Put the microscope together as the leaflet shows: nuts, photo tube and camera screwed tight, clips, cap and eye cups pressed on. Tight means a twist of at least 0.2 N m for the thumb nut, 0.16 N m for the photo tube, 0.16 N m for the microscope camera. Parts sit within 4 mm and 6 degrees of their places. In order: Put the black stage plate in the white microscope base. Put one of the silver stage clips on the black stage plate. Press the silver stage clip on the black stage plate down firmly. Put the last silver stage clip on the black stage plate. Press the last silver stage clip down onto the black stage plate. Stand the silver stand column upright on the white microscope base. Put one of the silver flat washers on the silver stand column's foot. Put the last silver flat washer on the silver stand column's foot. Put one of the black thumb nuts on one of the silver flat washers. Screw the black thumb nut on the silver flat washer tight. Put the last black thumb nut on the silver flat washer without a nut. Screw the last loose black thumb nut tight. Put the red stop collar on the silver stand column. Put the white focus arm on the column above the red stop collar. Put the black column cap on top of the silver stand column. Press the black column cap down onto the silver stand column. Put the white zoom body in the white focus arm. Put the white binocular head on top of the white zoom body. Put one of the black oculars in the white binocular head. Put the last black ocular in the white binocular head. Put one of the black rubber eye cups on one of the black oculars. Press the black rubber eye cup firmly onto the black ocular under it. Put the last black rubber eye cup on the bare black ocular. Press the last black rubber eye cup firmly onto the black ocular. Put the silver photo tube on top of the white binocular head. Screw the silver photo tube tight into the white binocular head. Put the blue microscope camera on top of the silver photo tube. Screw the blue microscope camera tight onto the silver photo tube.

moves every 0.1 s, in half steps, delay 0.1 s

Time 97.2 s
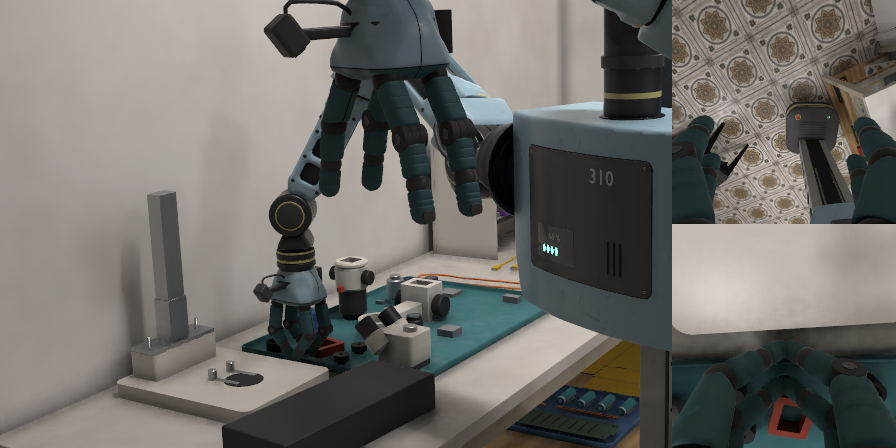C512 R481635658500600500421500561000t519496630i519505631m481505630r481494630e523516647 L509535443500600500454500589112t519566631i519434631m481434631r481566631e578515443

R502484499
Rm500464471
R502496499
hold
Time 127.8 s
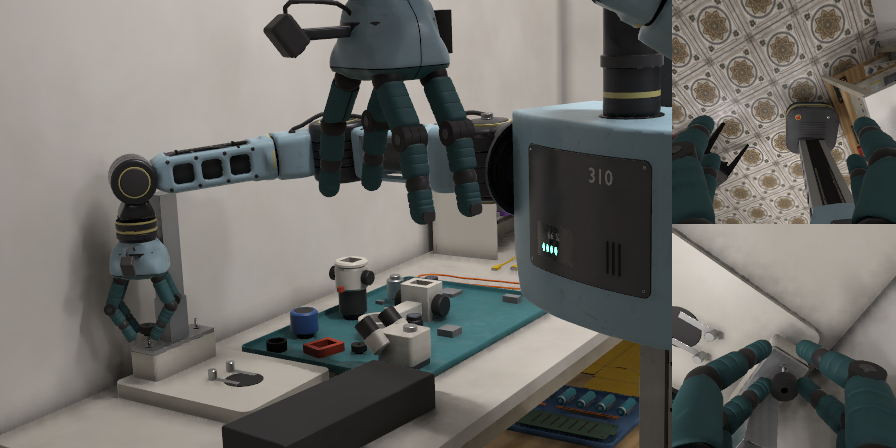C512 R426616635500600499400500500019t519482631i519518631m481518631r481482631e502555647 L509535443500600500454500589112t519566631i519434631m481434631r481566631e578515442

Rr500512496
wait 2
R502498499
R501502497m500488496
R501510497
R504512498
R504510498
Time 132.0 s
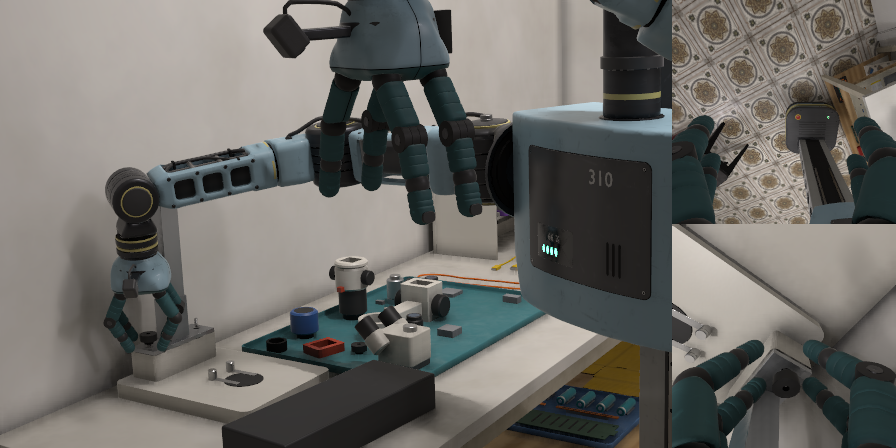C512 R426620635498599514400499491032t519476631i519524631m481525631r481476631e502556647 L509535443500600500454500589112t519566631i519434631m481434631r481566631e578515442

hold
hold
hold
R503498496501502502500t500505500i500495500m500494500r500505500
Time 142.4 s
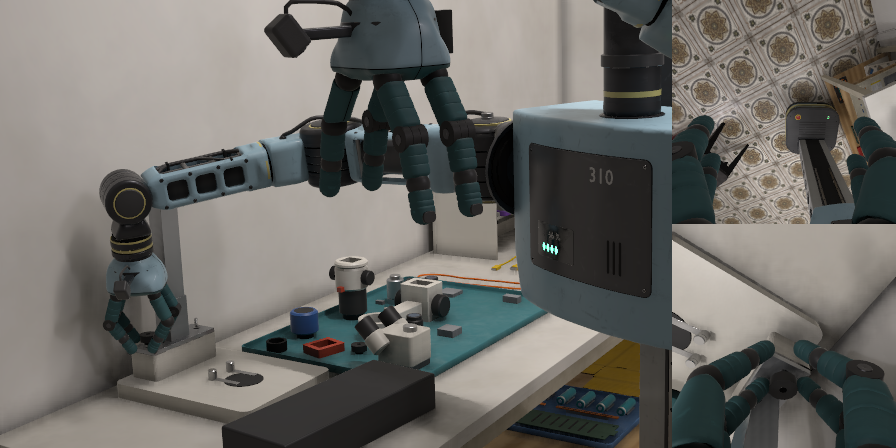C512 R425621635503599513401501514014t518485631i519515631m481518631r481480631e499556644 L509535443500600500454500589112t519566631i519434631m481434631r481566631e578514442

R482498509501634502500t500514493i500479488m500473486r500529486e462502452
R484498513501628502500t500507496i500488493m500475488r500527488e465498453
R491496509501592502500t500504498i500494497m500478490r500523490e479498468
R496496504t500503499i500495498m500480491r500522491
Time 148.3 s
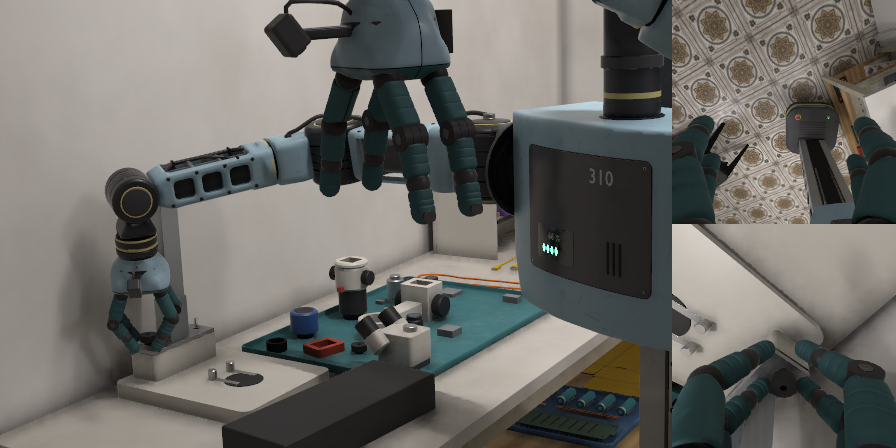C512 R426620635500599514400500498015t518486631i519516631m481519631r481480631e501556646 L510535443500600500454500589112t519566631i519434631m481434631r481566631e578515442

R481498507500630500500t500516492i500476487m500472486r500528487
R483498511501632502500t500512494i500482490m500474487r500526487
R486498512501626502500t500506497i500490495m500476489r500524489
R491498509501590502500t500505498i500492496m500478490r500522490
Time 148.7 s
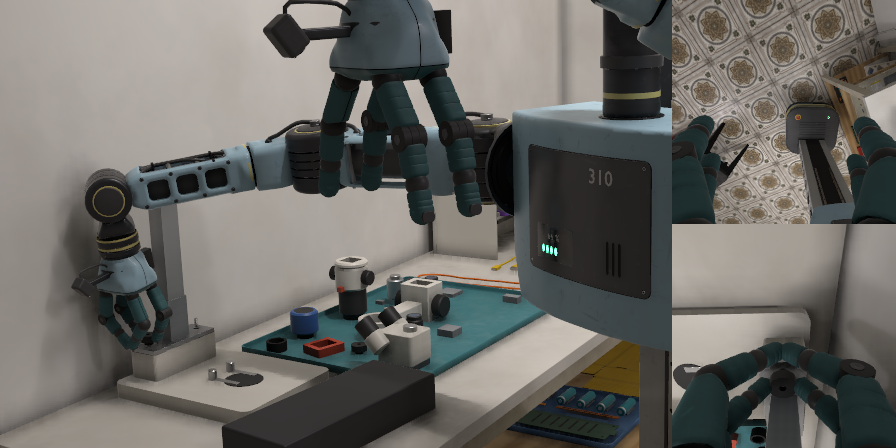C512 R422620637510599510425501566000t518494627i519505626m481516630r481482631e494557638 L509535443500600500454500589112t519566631i519434631m481434631r481566631e578515442

R497498504501550502500t500504499i500493497m500479491r500521491
Ri500494496m500480491
Rt500503498i500494497m500481492r500520492
Rt500503499i500495498m500482493r500518493
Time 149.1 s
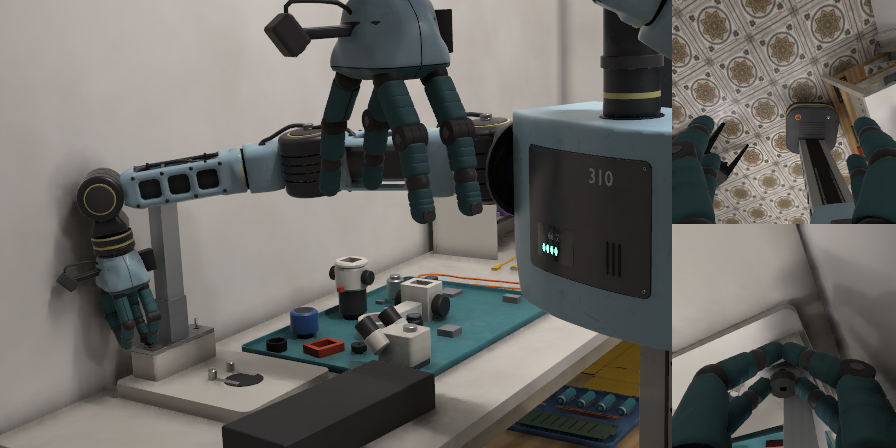C512 R422620638512599506449501586000t518493628i519505626m481516631r481482631e492558635 L509535443500600500454500589112t519566631i519434631m481434631r481566631e578515442

Rt500502499i500496498m500483493r500517493
R503498496501494502500t500501500i500498499m500485494r500515494e497492499
R502498495501488502500t500494501i500506502m500493497r500507497
R504498491501462502500t500486503i500515504m500503500r500497500
R511500486501422502500t500484503i500518504m500507500r500494500
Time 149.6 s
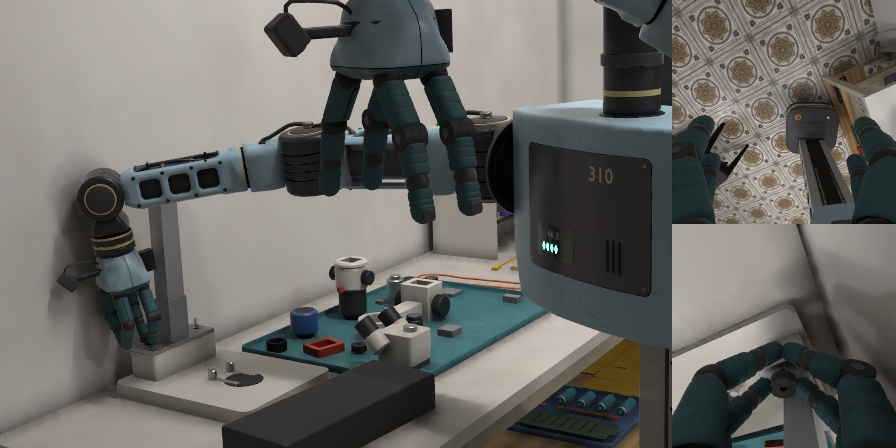C512 R422620638511599507447500585000t518491628i519506627m481517631r481482630e492557635 L509535443500600500454500589112t519566631i519434631m481434631r481566631e578514442

R517500485501388502500t500489502m500507500r500494501
R522498487500368500500
R527496491500362500500m500502500
R529496495500362500500
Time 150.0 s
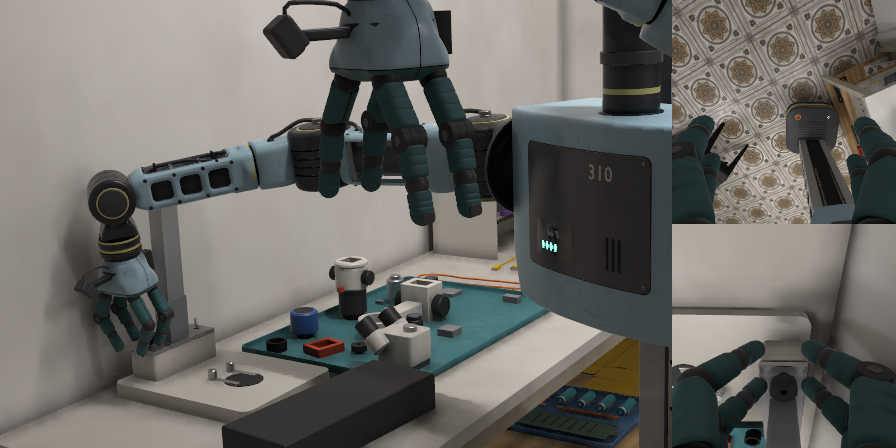C512 R423621635505599512411499546030t518476631i519523631m481524631r481476631e496556641 L509535443500600500454500589112t519566631i519434631m481434631r481566631e578514442

R523498497500386500500
R515498499501428497500
hold
hold
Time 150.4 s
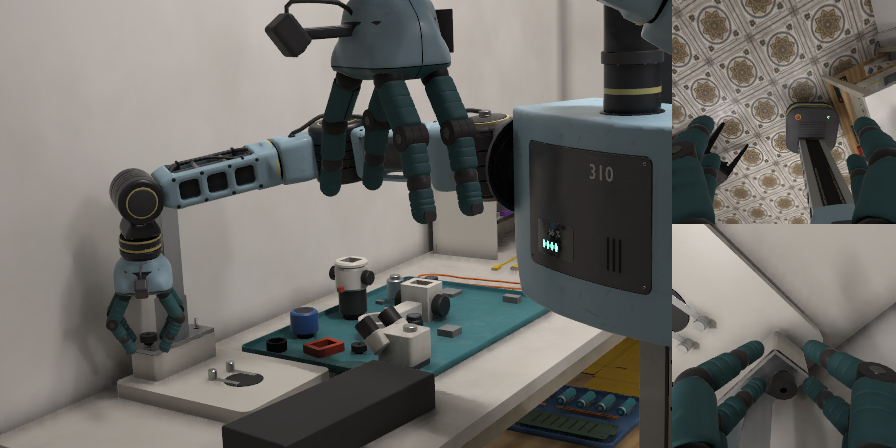C512 R426620635496599513402499480032t518476631i519524631m481525631r481476631e502556647 L510535443500600500454500589112t519566631i519434631m481434631r481566631e578514442

hold
hold
R502496499498504501500t500506500i500495500m500495500r500505500
R500496500498508501500t500510500i500490500m500489500
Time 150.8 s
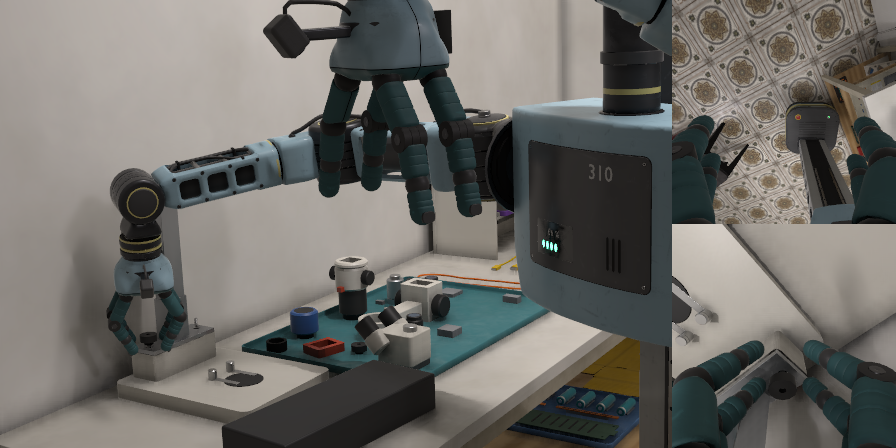C512 R426620635497599513403500476032t518476631i519524631m481525631r481476631e502556647 L509535443500600500454500589112t519566631i519434631m481434631r481566631e578514442

R498496501500514500500t500505500m500490500r500506500
R496498500500526500500t500505500i500496500m500495500r500501500
R491498500501558502500i500498500m500497499r500505499
R485498501501594502500t500508497i500490496m500487495r500515495
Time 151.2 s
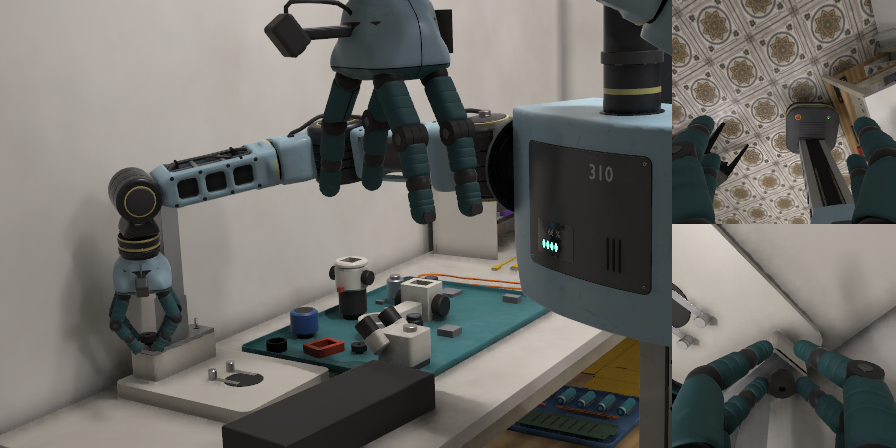C512 R426620635498599513401500483016t518484631i519515631m481518631r481478632e501556647 L509535443500600500454500589112t519566631i519434631m481434631r481566631e578514442

R481498503501620502500t500513494i500480491m500478490r500525490
R480498505500630500500t500513494i500480490m500477489r500526489
R482496509500634500500t500507497i500489494m500480491r500523490
R486496512501626502500t500503498i500494497m500483492r500520491
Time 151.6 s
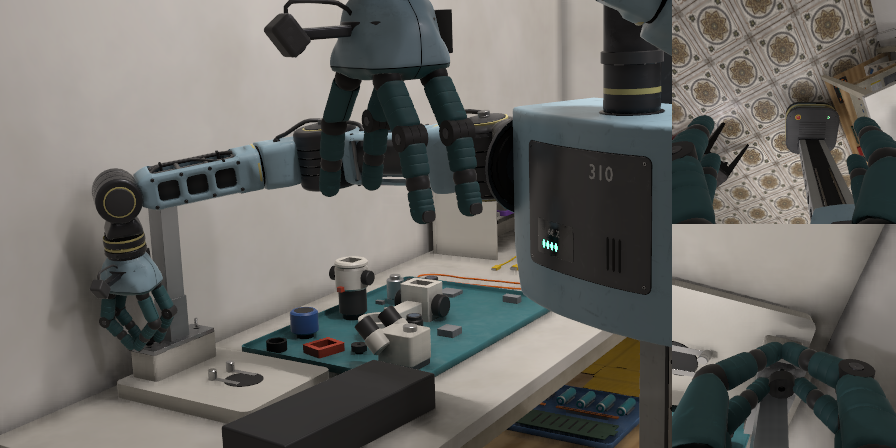C512 R423620636505599512409500542000t518493628i519505627m481515630r481481631e496557641 L509535443500600500454500589112t519566631i519434631m481434631r481566631e578514442

R493496508501590502500t500502499i500496498m500484493r500518492
R497496504501550502500t500501500i500498499m500486494r500517494
hold
Rt500502499i500496498m500484493r500517493
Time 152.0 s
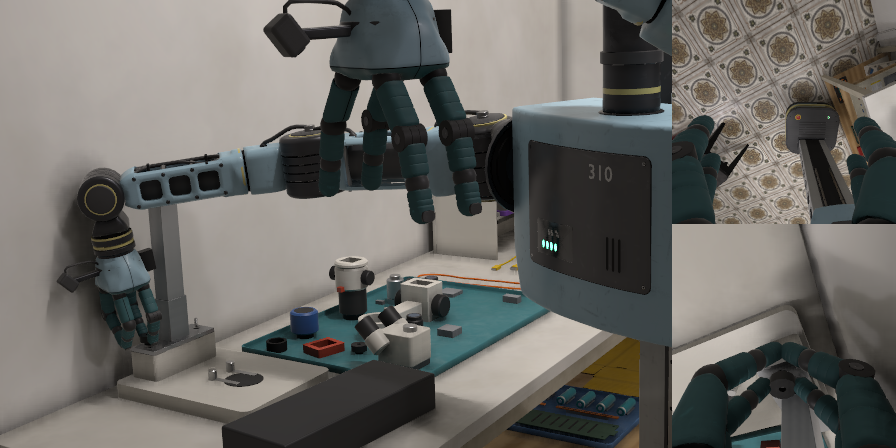C512 R421620638511599507447500585000t518492628i519505627m481516631r481481631e492558635 L509535443500600500454500589112t519566631i519434631m481434631r481566631e578514442

Ri500497499m500484494
Rm500485494r500516494
R502496495500494500500t500500499i500499500m500487495r500514495
R503496492500486500500t500494502i500507502m500495498r500506498
R505498488500460500500t500487503i500515504m500504500r500498500e506490508
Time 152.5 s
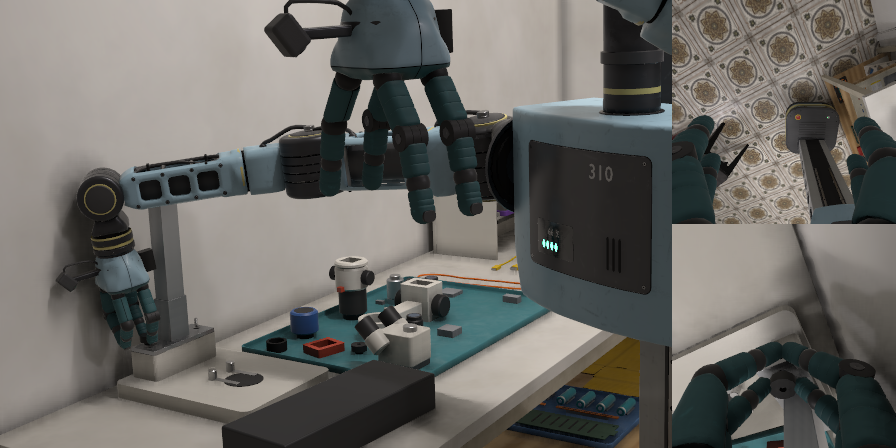C512 R421620638511599507449500586000t518492628i519505627m481517631r481481631e492558635 L509535443500600500454500589112t519566631i519434631m481434631r481566631e578514442

R510498484501422502500t500485503i500518504m500507500r500495500
R517498485500388500500m500507500r500494500
R524498486500368500500
R527498491500362500500m500502500r500498500
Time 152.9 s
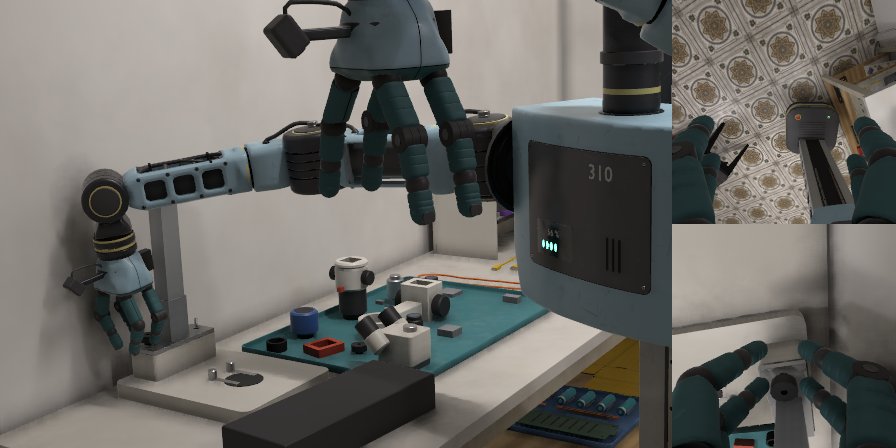C512 R422620636507599511422499563028t518477631i519521631m481523631r481478631e494557638 L509535442500600500454500589112t519566631i519434631m481434631r481566631e578514442

R529498495500362500500
R524498499500386500500m500499500
R515498499501428497500
R508498498
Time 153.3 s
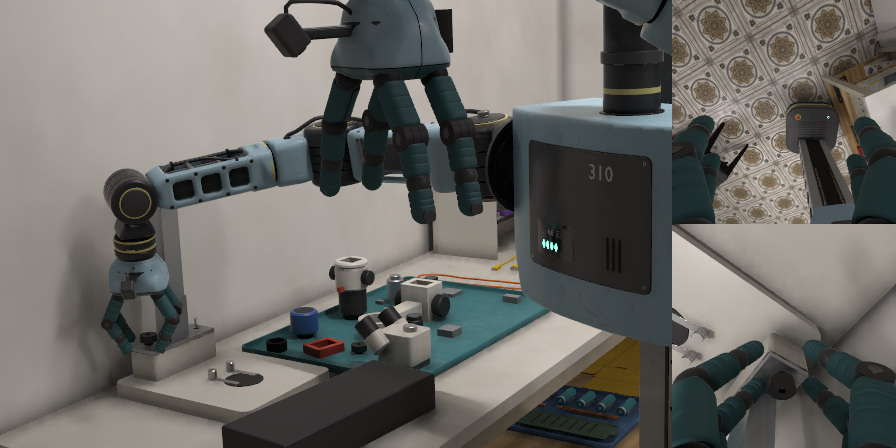C512 R426620634497599514400499490032t518476631i519524631m481525631r481476631e501556646 L510535443500600500454500589112t519566631i519434631m481434631r481566631e578514442

hold
R504498498500498500500
hold
hold
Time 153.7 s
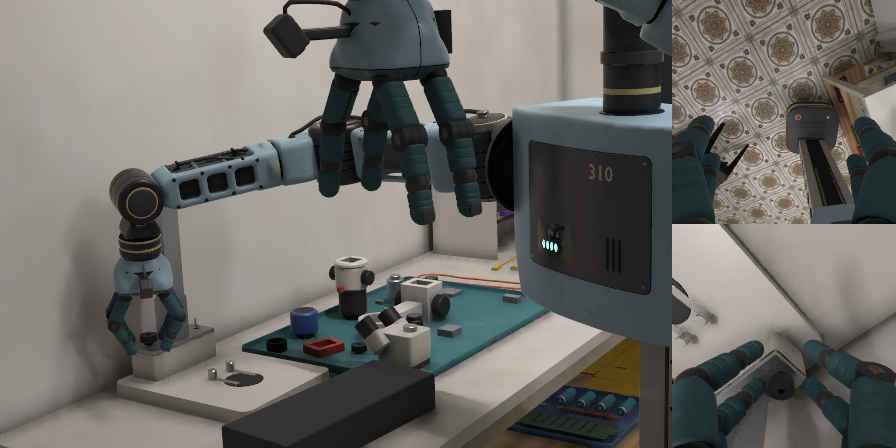C512 R426620634496599513403500476032t518476631i519524631m481524631r481476631e502556647 L509535443500600500454500589112t519566631i519434631m481434631r481566631e578514442

R504498503500504500500t500505500i500495500m500494500r500506500
R502498504500508500500t500510500m500490500r500510500
R502498504500514500500t500505500i500494500m500495500r500505500
R499498503500524500500t500505500i500494500m500495500r500499500
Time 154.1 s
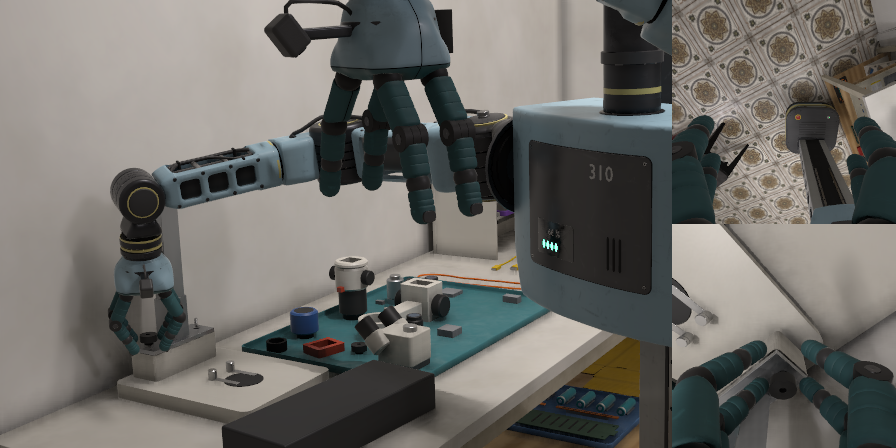C512 R426620635497599513403500478025t518480631i519521631m481520631r481479631e502556647 L509535443500600500454500589112t519566631i519434631m481434631r481566631e578514442

R492498502498558501500t500503500i500495500m500500499r500499499
R486500503498594501500t500506498i500492497m500490497r500511497
R482498504500620500500t500512495i500482492m500478491r500523491e460504455
R481498507500630500500t500516492i500475486m500470485r500532485e457504450
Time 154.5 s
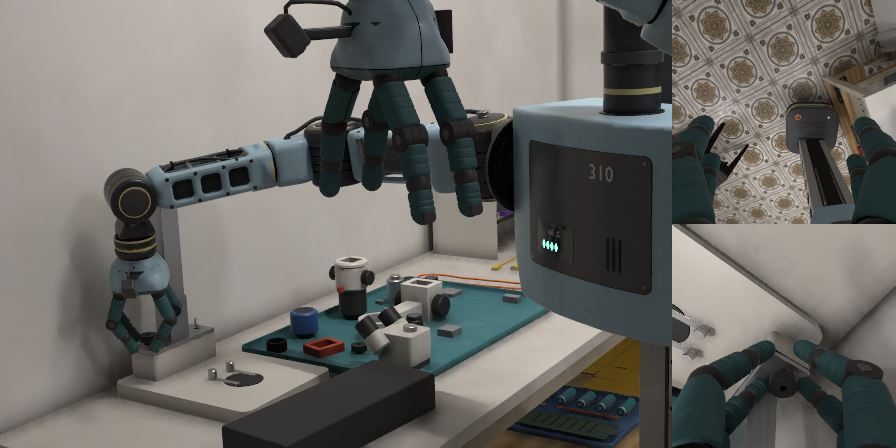C512 R425620635500599513400500506012t518486631i519515631m481518631r481480631e500557645 L509535443500600500454500589112t519566631i519434631m481434631r481566631e578514442

R480496510501634502500t500511494i500482489m500473486r500528486e459504449
R484496513501628502500t500506497i500490495m500476489r500525489e465506453
R491496509501590502500t500504498i500493496m500479490r500523490e475502468
R496496504501548502500t500503499i500494497m500480491r500522491
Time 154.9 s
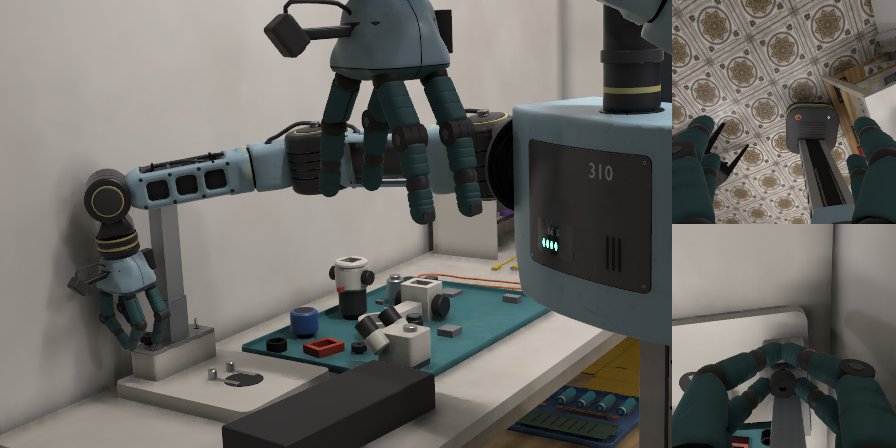C512 R422620637510599509432500573000t518493627i519504626m481516630r481482631e493557637 L509535443500600500454500589112t519566631i519434631m481434631r481566631e578514442

Ri500494497
Ri500495498m500481492r500521492
Rt500503499
Ri500496498m500482492r500520492
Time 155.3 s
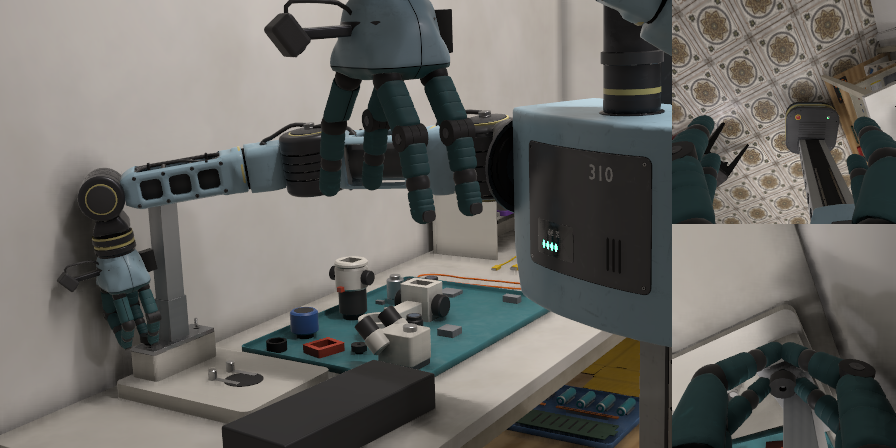C512 R422620638511599507449500586000t518493627i519505626m481516631r481481631e492557635 L509535443500600500454500589112t519566631i519434631m481434631r481566631e578514442

R500498496500496500500t500501500i500497499m500484494r500518493
R500498491502488499500t500494501i500506501m500493497r500509496
R503500487502462499500t500487503i500515504m500504500r500498499
R507498483503422501500t500485503i500518504m500507500r500495500
R514498484501388502500m500507500r500494500
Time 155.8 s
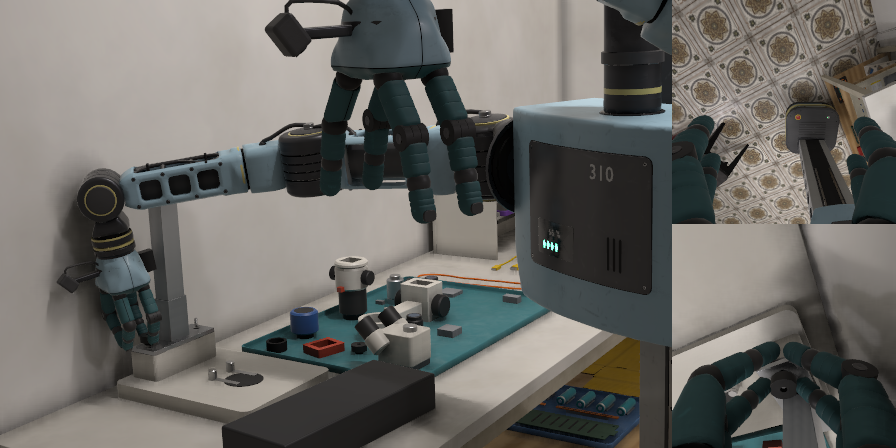C512 R422621637511599508444500583007t518487629i519510628m481518631r481481631e492557635 L510535443500600500454500589112t519566631i519434631m481434631r481566631e578514442

R522498487500368500500
R527498491499362498500m500502500
R528498493499362498500r500499500
R523496497500386500500
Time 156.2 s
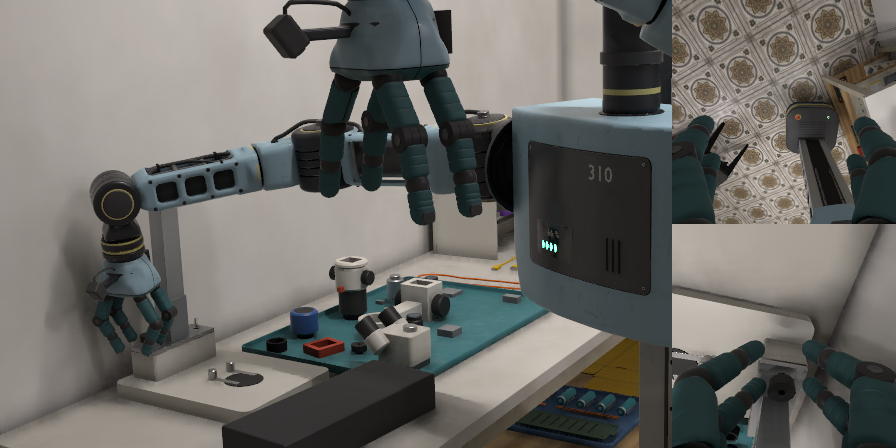C512 R423621635503599514404499528031t518476631i519523631m481525631r481476631e497557642 L509535443500600500454500589112t519566631i519434631m481434631r481566631e578514442

R515498499500428500500
hold
hold
hold
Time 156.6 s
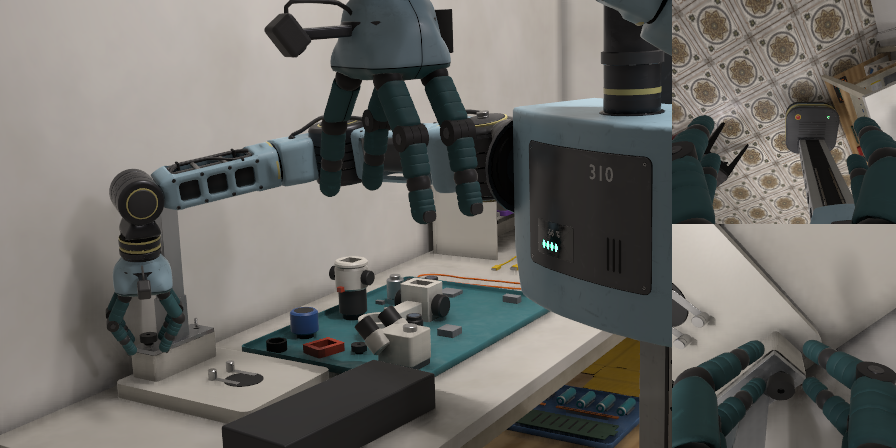C512 R426621634496599514403499477031t518476631i519523631m481525631r481475631e502556647 L510535443500600500454500589112t519566631i519434631m481434631r481566631e578514442

hold
R504496500499504498500t500505500i500495500m500494500r500505500
R505496502499506498500i500491500m500489500r500510500
R503496501499512498500t500505500i500496500m500493500
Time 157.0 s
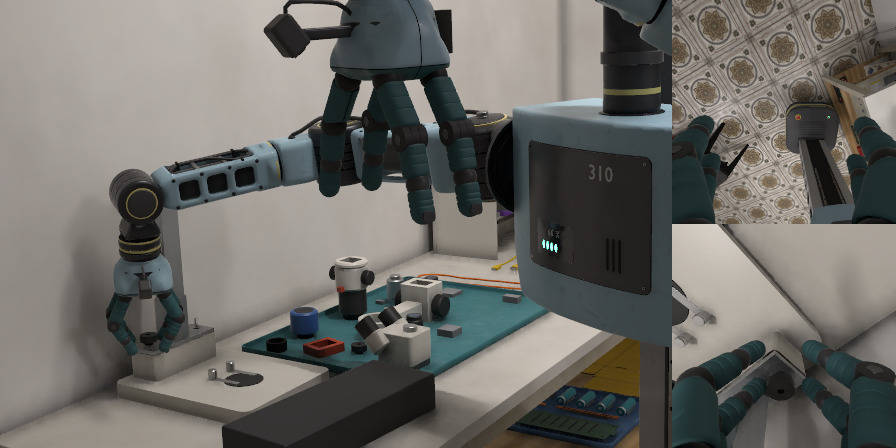C512 R426621635497599513403500478027t518479631i519521631m481522631r481477631e502556647 L509535443500600500454500589112t519566631i519434631m481434631r481566631e578514442

R500498500500524500500t500505500i500495500m500495500r500498500
R491498500500558500500t500503500i500499500m500499500r500501500
R485500501500594500500t500506498i500490497m500489496r500512496e464500464
R482498505500620500500t500512494i500479490m500477489r500525490
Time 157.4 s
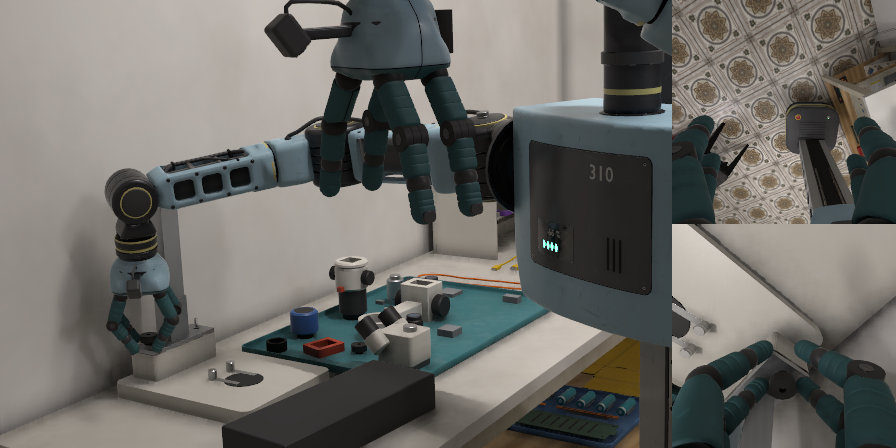C512 R425620635500599513400500498016t518484631i519516631m481518632r481479631e501557646 L509535443500600500454500589112t519566631i519434631m481434631r481566631e578514442

R481496507501630502500t500518491i500471484m500468483r500533483
R484496513501634502500t500512494i500480489m500470485r500530485
R485496514503628501500t500508496i500488493m500473486r500528486
R492496511502592499500t500507497i500490495m500474487r500527487
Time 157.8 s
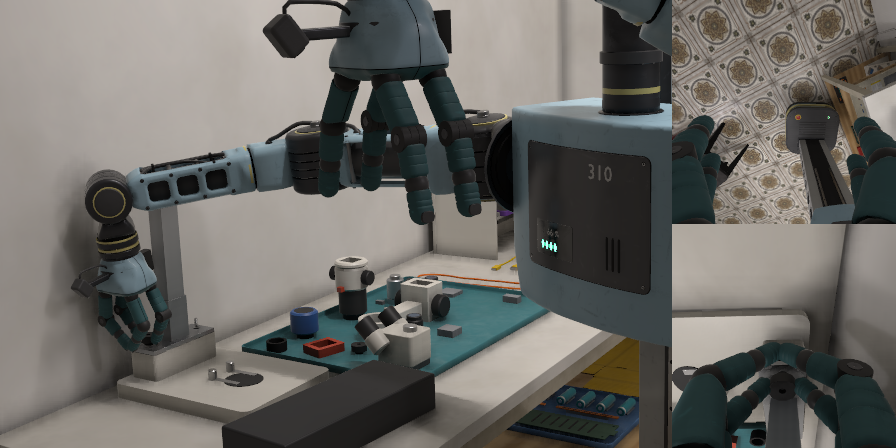C512 R422621637509599509425501566000t518492627i519503625m481516631r481482631e494557639 L509535443500600500454500589112t519566631i519434631m481434631r481566631e578514442

Rt500506497i500491495m500475488r500526488
R501496502501516502500t500505498i500492496m500476489r500525489
Rm500477489r500524489
R504496498t500505498i500492496
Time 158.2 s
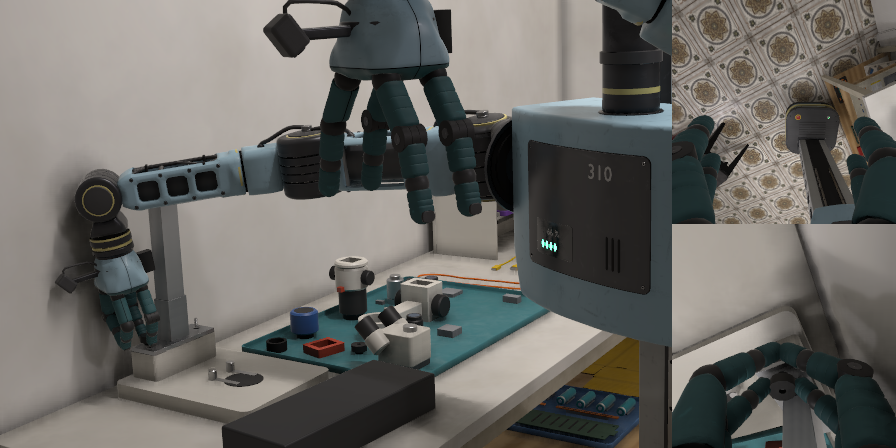C512 R421621638512599506449501586000t518492627i519503626m481516631r481481631e491558634 L509535443500600500454500589112t519566631i519434631m481434631r481566631e578514442

Rt500505498i500493496m500478490r500524490
Rr500523490
Rt500504498
R504496498500498500500t500503499i500496498m500480492r500521492
R504496496502492499500t500496501i500505502m500491496r500511496
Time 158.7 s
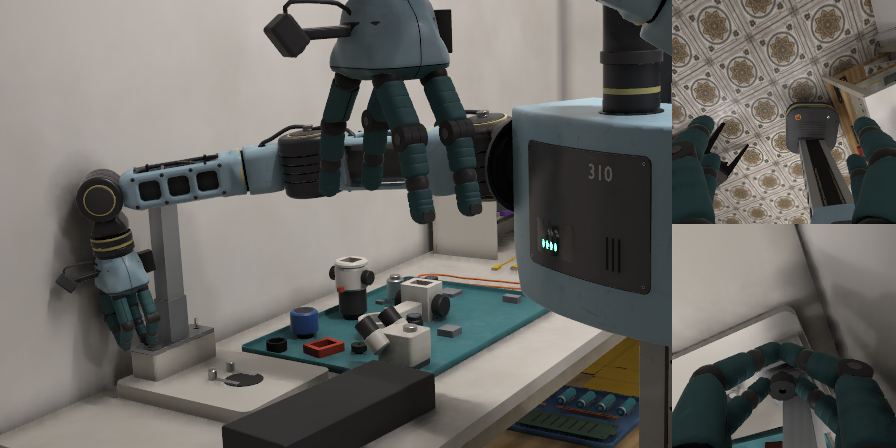C512 R421621638511599507448500586000t518491627i519503626m481516631r481482631e492558635 L509535443500600500454500589112t519566631i519434631m481434631r481566631e578514442

R509496491502466499500t500488503i500517504m500503499r500499499
R513496487502426499500t500485503i500520505m500507500r500495500
R520496486500390500500m500507500r500494500
R522496487500370500500m500506501r500495501e533490544
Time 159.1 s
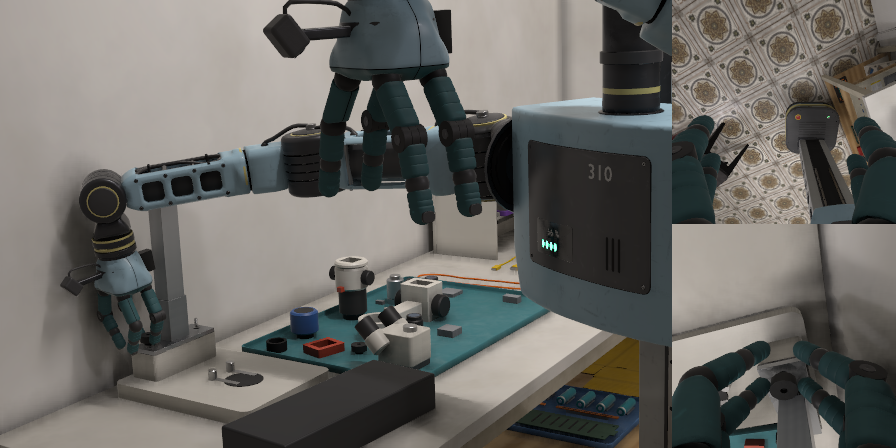C512 R422620636510599510428500570023t518479630i519518630m481521631r481479631e493558636 L509535443500600500454500589112t519566631i519434631m481434631r481566631e578514442

R524498490500364500500m500502500r500498500e537486546
R526498494500362500500
R523498497499386498500
R517498498499428498500
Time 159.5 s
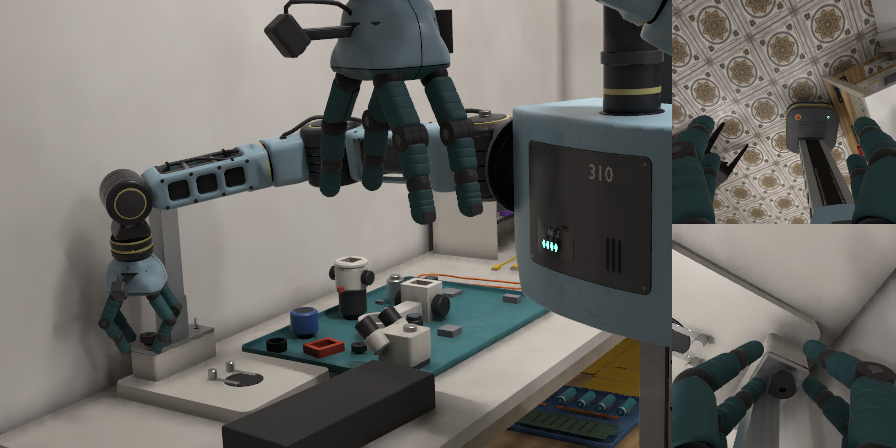C512 R425620635499599514400499499032t518476631i519524631m481524631r481476631e499556644 L509535443500600500454500589112t519566631i519434631m481434631r481566631e578514442

hold
hold
hold
R502498499
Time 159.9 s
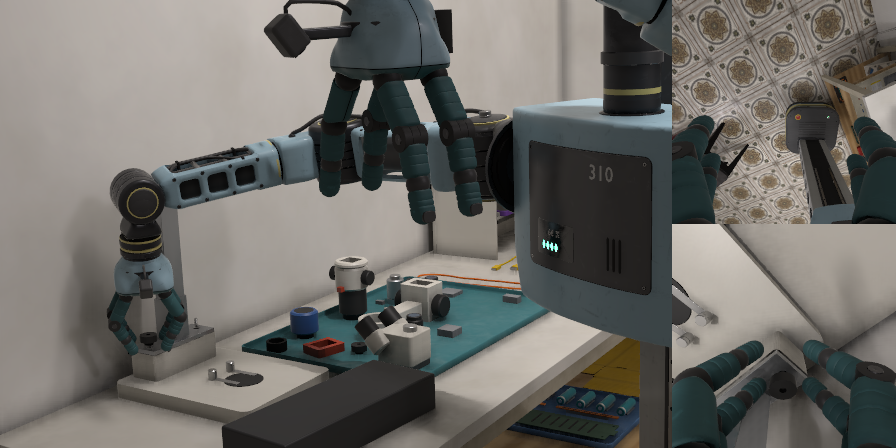C512 R426620635497599513403500477032t518476631i519524631m481524631r481476631e502556647 L509535443500600500454500589112t519566631i519434631m481434631r481566631e578514442

Rt500505500i500495500m500495500r500505500
R501498502500502500500t500510500m500490500r500510500
R499498503500506500500t500507500i500495500r500506500
R498498501500512500500t500504500i500495500m500495500r500499500
R496498500500524500500t500503500i500495500m500501500
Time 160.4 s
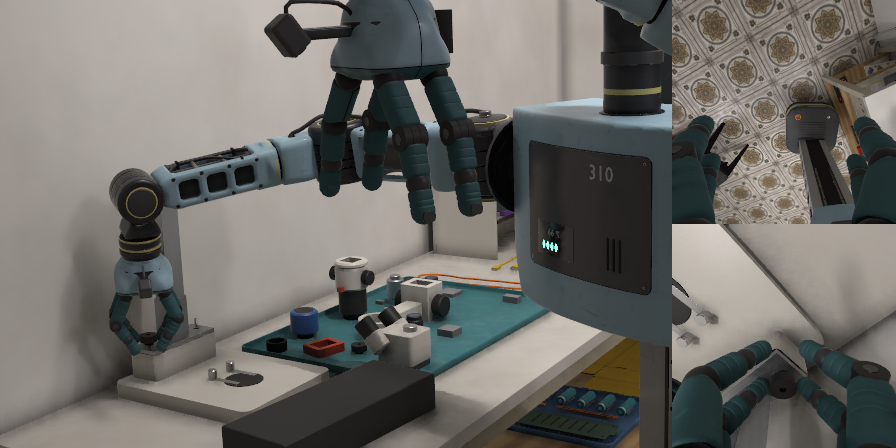C512 R426620635497599513402500478020t518483631i519519631m481518631r481480632e502556647 L510535443500600500454500589112t519566631i519434631m481434631r481566631e578514442

R491498500500556500500t500503499i500496498m500495498r500507498
R486498503500592500500t500508497i500487495m500484494r500519494
R481498503501618502500t500514493i500478489m500474488r500528488
R480498505501630502500t500514493i500478489m500472486r500531486
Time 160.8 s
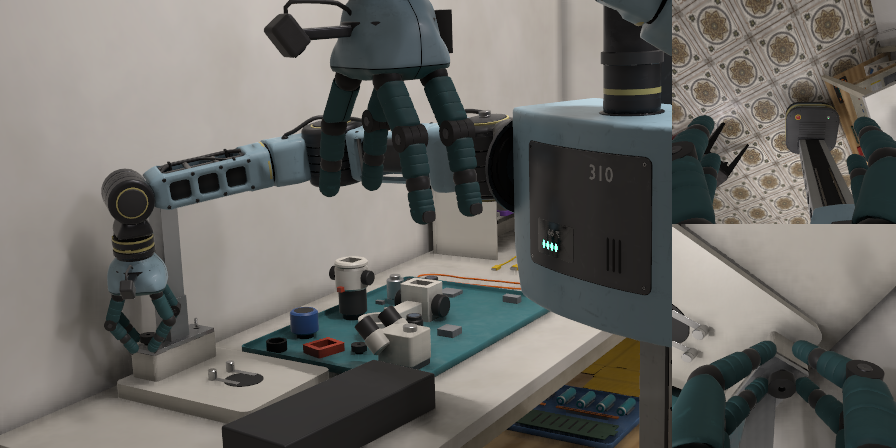C512 R425620635501599513400501506009t518488630i519513629m481517631r481479631e499556644 L509535443500600500454500589112t519566631i519434631m481434631r481566631e578514442

R483498511501634502500t500508496i500487493m500474487r500529487
R486496512501628502500t500505498i500491496m500477489r500526489
R491496509501592502500t500504498i500493496m500479490r500524490
Rt500503499i500494497m500480491r500523491
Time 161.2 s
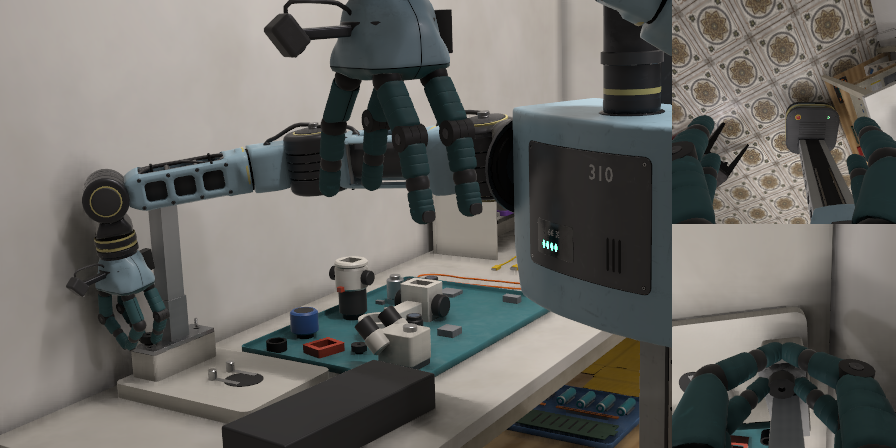C512 R422621637510599509431501573000t518493627i519504626m481515631r481480631e493558636 L509535443500600500454500589112t519566631i519434631m481434631r481566631e578514442

Ri500495497m500481491r500522491
Rt500503499i500496498m500481492r500521492
Rt500503499m500482492
Rt500502499i500496498r500520492
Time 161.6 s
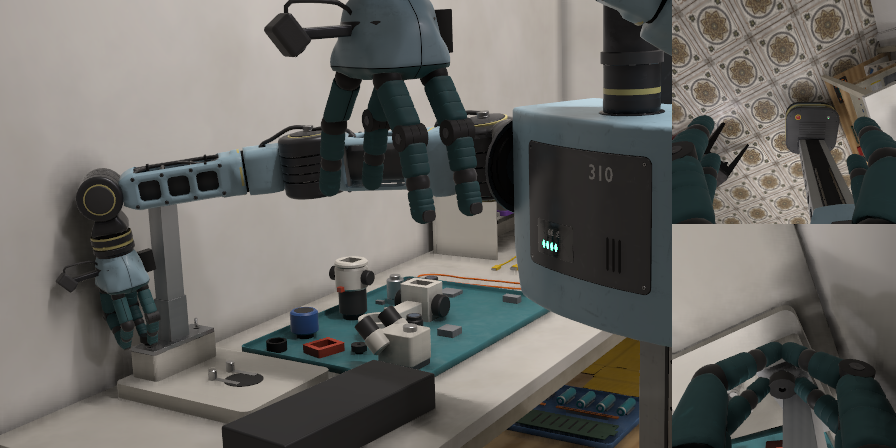C512 R421620638512599507449500586000t518493628i519505626m481516631r481481631e491558634 L509535443500600500454500589112t519566631i519434631m481434631r481566631e578514442

R503498496500496500500t500501499i500498499m500484493r500518493
R502498495501490502500t500494502i500506502m500493497r500509497
R504498489501462502500t500487503i500516504m500504499r500499499
R508498485501422502500t500485503i500518504m500507500r500495500e513490522
R515498486500388500500i500514503m500507500r500495500
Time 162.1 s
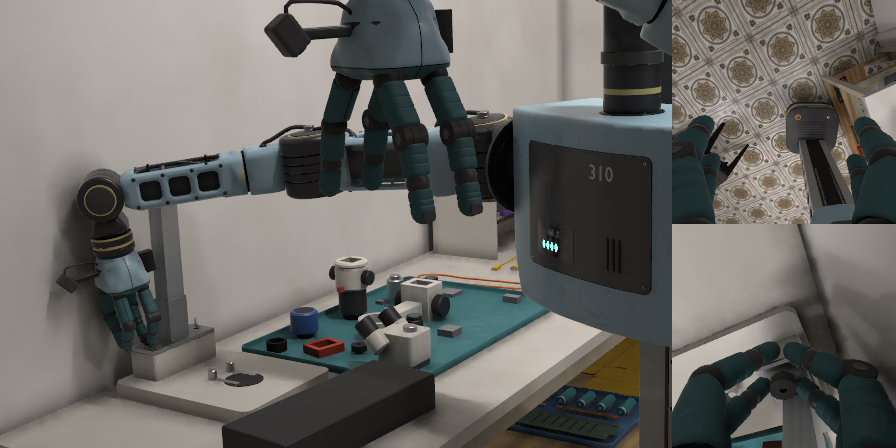C512 R421621637511599508444500583007t518487629i519510628m481518631r481480631e492558635 L509535443500600500454500589112t519566631i519434631m481434631r481566631e578514442

R522498487500368500500
R527498491500362500500
R529498495500362500500m500501500
R523496497499386498500
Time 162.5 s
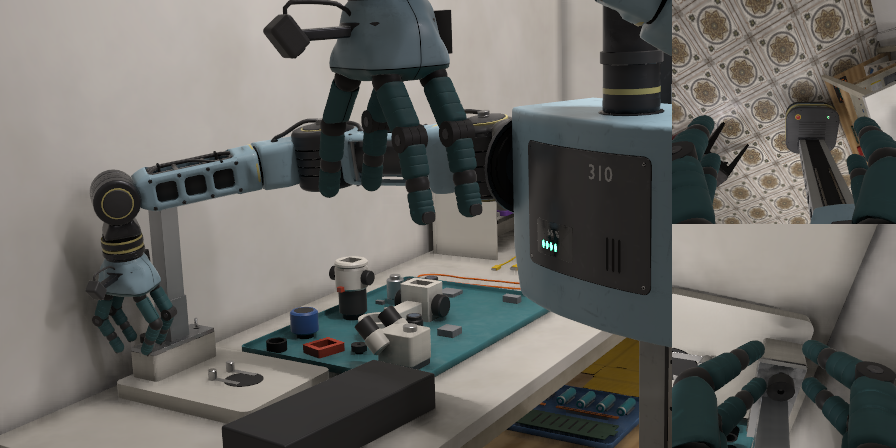C512 R423621635503599513404499528031t518476631i519523631m481524631r481476631e497557642 L509535443500600500454500589112t519566631i519434631m481434631r481566631e578514442

R515496499501428497500
hold
hold
hold
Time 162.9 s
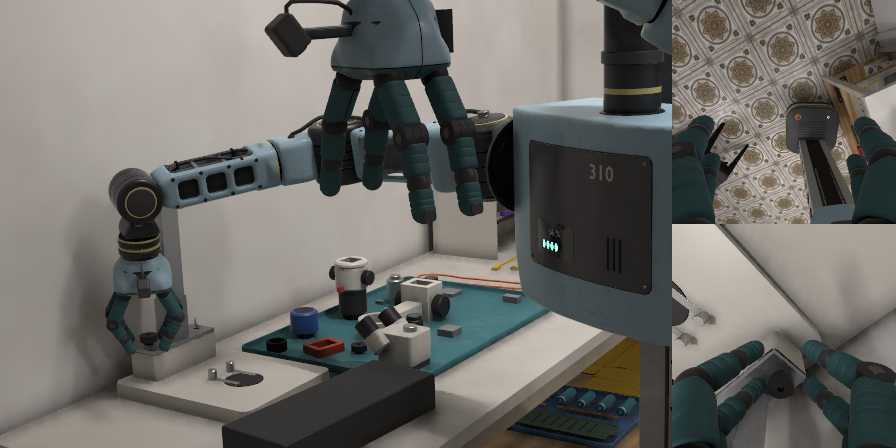C512 R426620635496599513403500477031t518476631i519524631m481524631r481476631e502556647 L510535443500600500454500589112t519566631i519434631m481434631r481566631e578514442

hold
R504500500498504501500t500505500i500495500m500495500r500506500
R507500501498506501500t500510500m500490500r500510500
R505500502500512500500t500505500i500495500r500507500
